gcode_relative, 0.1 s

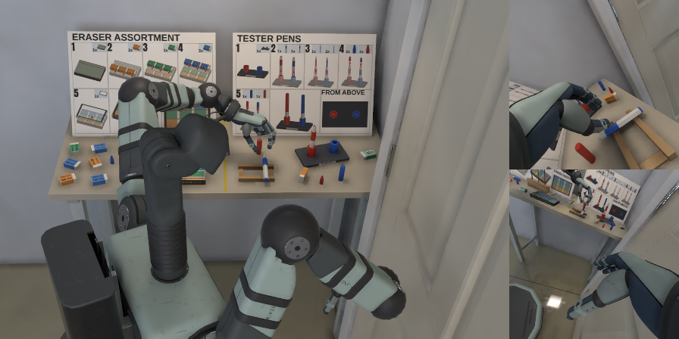R 373 -74 110, -34 24 -91, 65 76 -4, 81, tips 13 -10 103, 18 89 104, 3 89 105, -11 90 102. L 478 446 81, 16 -46 -87, -85 39 -36, 26, tips 12 -20 105, 20 -59 105, 6 -59 105, -9 -34 55. Base. Camera -169 -718 1158, 36 66 -66, 89 -44 4

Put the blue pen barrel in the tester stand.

T2 G91 G1 X0.1 Y-1.4 Z-5.3 A-0.5 B-0.2 C-0.6 S25.8
